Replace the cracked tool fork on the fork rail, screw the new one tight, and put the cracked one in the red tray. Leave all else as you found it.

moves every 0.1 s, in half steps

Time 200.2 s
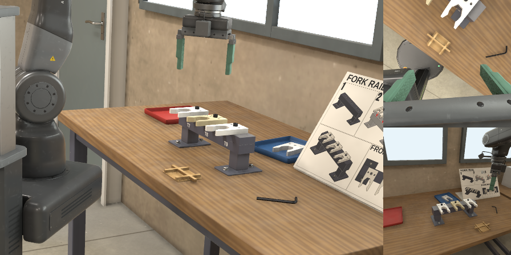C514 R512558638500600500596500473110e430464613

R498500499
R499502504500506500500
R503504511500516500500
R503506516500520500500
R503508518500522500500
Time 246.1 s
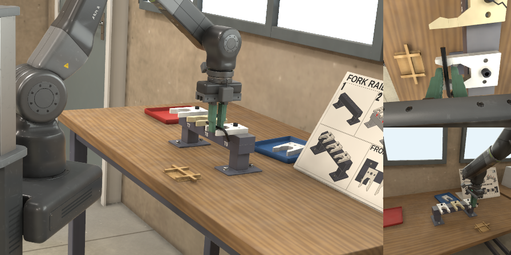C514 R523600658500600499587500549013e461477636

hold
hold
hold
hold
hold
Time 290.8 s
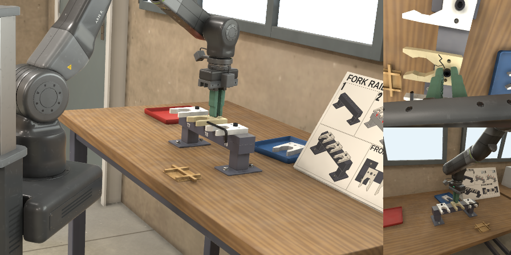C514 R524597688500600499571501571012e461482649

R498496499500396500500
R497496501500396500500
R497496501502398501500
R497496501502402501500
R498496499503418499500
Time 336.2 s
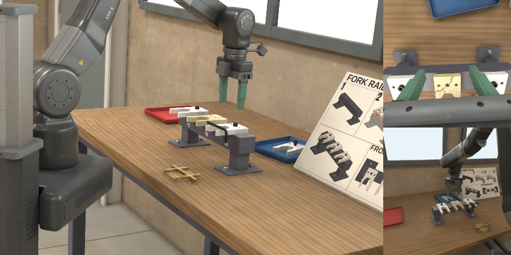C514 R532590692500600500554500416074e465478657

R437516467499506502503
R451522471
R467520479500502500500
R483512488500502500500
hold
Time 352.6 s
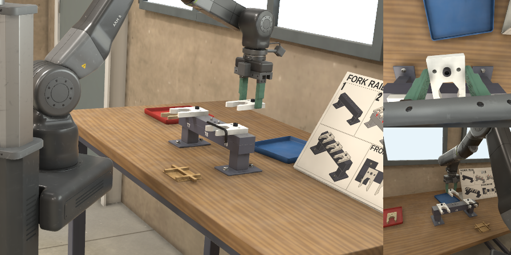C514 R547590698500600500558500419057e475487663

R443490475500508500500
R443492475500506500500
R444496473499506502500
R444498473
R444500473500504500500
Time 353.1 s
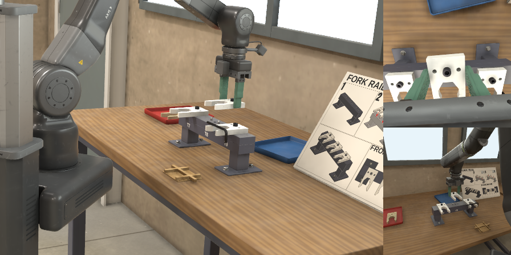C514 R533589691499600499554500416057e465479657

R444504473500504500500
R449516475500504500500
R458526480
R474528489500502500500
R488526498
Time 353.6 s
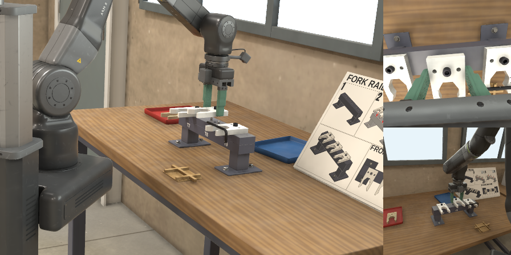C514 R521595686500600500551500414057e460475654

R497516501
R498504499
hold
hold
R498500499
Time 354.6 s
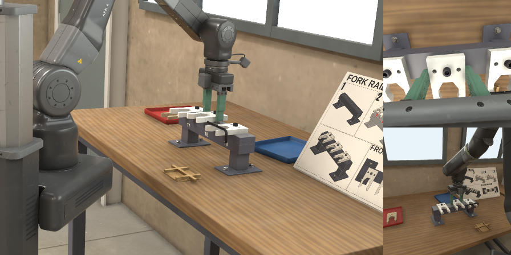C514 R522598686499600499551500414057e461476656

R498502499
R498502499
hold
hold
hold
R497498497
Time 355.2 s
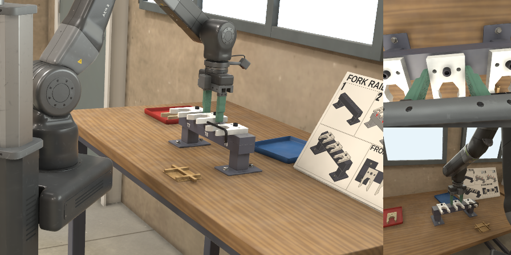C514 R522599686499600499551500414057e462477656

hold
R499500497
hold
R498502499
R496504499
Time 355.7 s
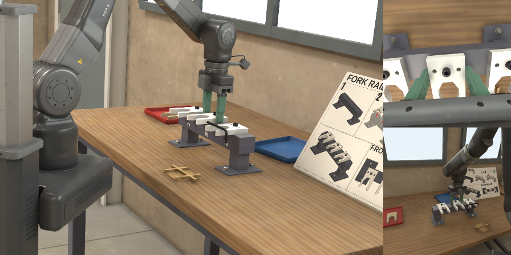C514 R522599686499600500551500414057e462477656

R496504499
R498502499
R498502499
R498502499
hold
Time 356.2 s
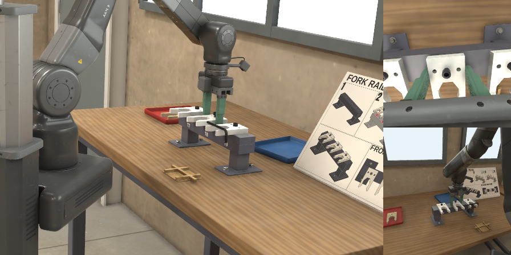C514 R522600686499600500551500414057e462477657

hold
R498500499500500500515
R498500499500500500513
hold
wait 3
R499494497
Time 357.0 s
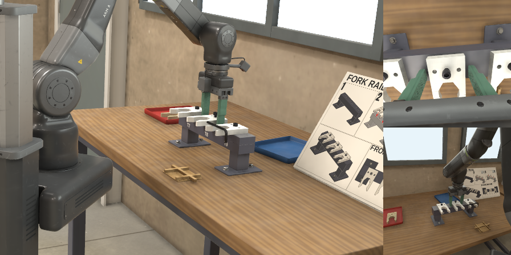C514 R522600686499600500551500414070e463477657

R499488497
R498480499
R500476500
R500480500
hold
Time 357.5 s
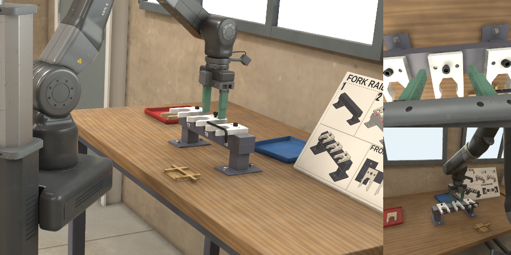C514 R522596686499600500551500414070e461476655

R498496499
hold
hold
R498498499500482500493
R500498500500460500478
R502496501500436500500
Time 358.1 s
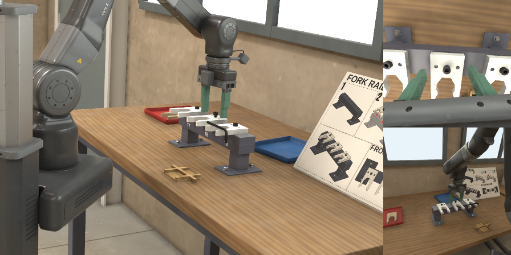C514 R522596686499600500568500426067e461476655

R503496503500418500467
R503496503500410500500
R502496501500410500495
R500498500500410500500
R500498500500408500497
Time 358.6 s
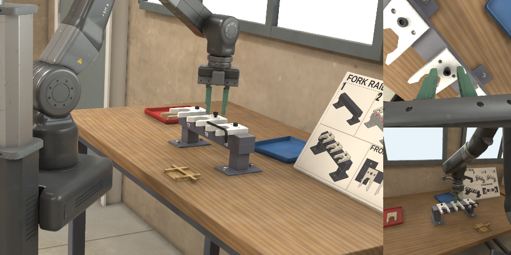C514 R524595687499600499600501502029e461476655

R498498499500408500500
R498498499502410501497
R498498499502410501500
R498498499500410500500
R498498499500410500500
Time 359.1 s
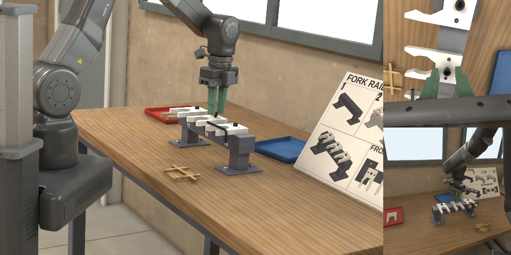C514 R524595688500600499564501577026e461476656

R498498499500408500497
R496500499501408498500
R496500501502410501500
R498500499502410501500
R499500497500412500500
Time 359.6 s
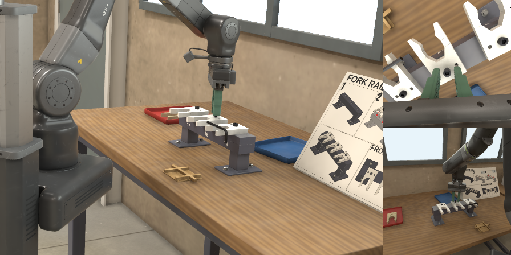C514 R524595688500600500483500599023e462476656

R496500499500428500500
R498500499500448500500
R498500499500472500500
R498498499
hold
hold
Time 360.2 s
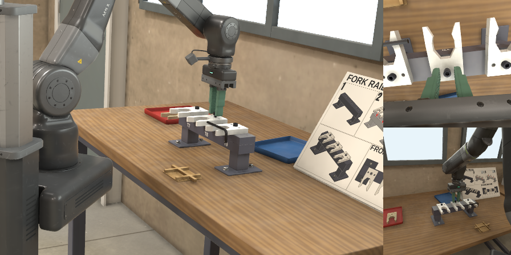C514 R524596688500600499452500588023e462477656

R498498499501500498477
hold
hold
hold
R498498499500504500500
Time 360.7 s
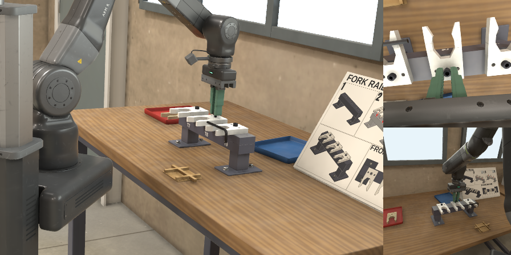C514 R524596688500600500452501588012e461476656

R498500499500522500500
R498500499500546500500
R498500499500572500500
R498502499500592500500
R498502499500602500500
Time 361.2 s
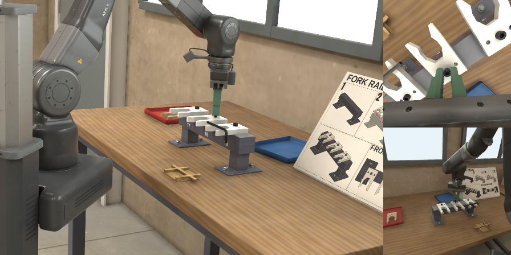C514 R524596688500600499512501599012e462476656

R498502499500604500500
R496502499500602500500
R496502499500602500500
R496502499498604499500
R496502499498604499500
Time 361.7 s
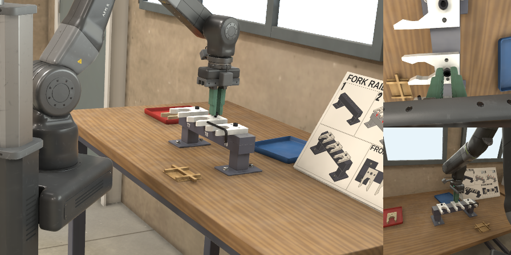C514 R524596687500600499584501554012e462476656

R498502499500602500500
R497502501500602500500
R498502499500604500500
R498502499500604500500
R498502499500604500500
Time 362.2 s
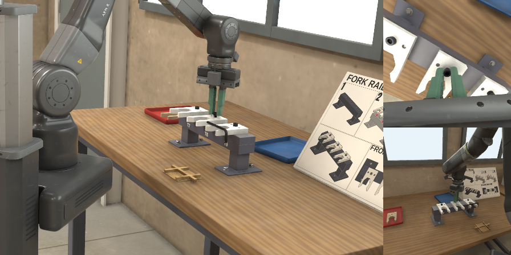C514 R524596687499600499592501461012e462476656

R498502499500602500500
R498502499500602500500
R499502497498604499500
R499502497498604499500
R499502497501604498500
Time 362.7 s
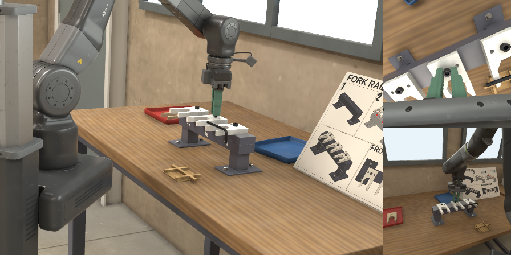C514 R523596687499600500509500400012e462477656

R499502497501604498500
R498502499498602499500
R499502497498602499500
R499502497500604500500
R499502497500604500500
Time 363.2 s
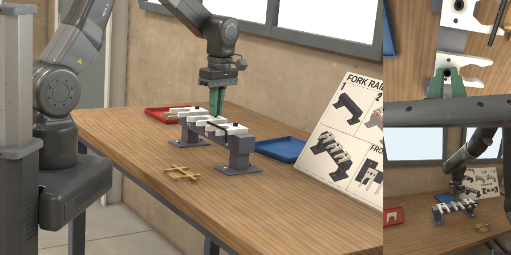C514 R523596688499600500429500430012e462477656

R499502497500602500500
R499502497500602500500
R499502497498604499500
R499502497498604499500
R499502497498600499500
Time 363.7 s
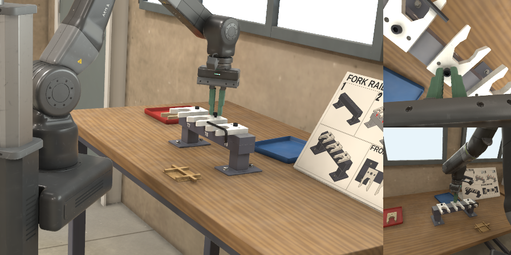C514 R523596688500600500404500529012e462477656

R499502497500582500500
R499502497501558498500
R499502497499530497500
R499502497498510499500
hold
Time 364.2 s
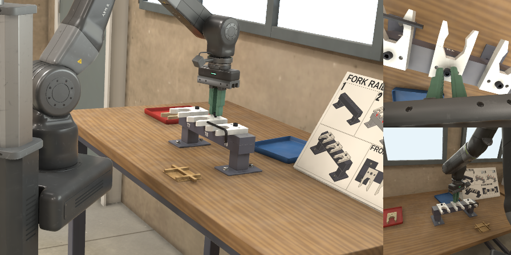C514 R524596688500600500421500561012e462477656

hold
R498502499500498500515
R498502499500498500509
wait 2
R497500497500500500500
R497498497
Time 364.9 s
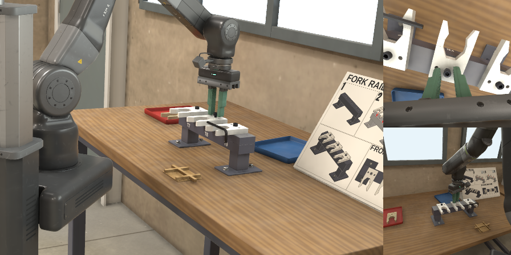C514 R524596688500600500421500561021e462477656

R498498499500488500500
R498498499500466500500
R496498499500442500500
R496498499500416500500
R498498499502402501500
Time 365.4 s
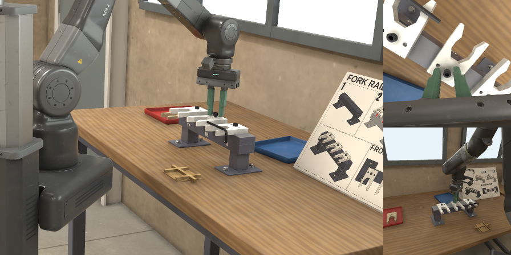C514 R523596688500600500405500533021e462477656

R498498499502398501500
R498498499500396500500
R496498499500396500500
R496498499500398500500
R498498499500398500500
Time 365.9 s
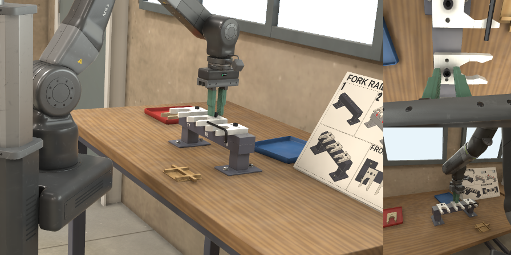C514 R523596688500600500426500433021e462477656

R498498499500396500500
R498500499500396500500
R499500497502398501500
R499498497500398500500
R499496497500396500500
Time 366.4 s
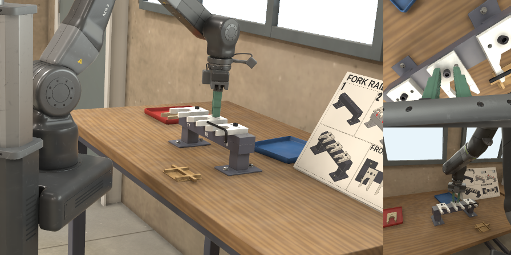C514 R524596687500600500514500401021e462477656

R496498499500396500500
R496498499500398500500
R496498499500398500500
R498498499500396500500
R498500499500396500500
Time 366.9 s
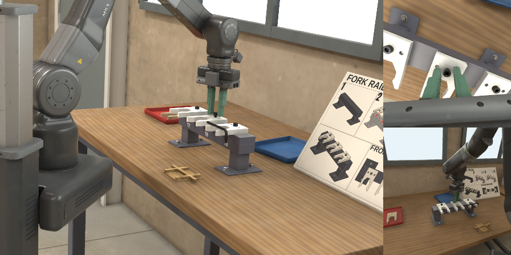C514 R524596687500600500590500457021e462476656

R498500499500396500500
R498498499500398500500
R498498499500398500500
R498498499500396500500
R498498499500396500500
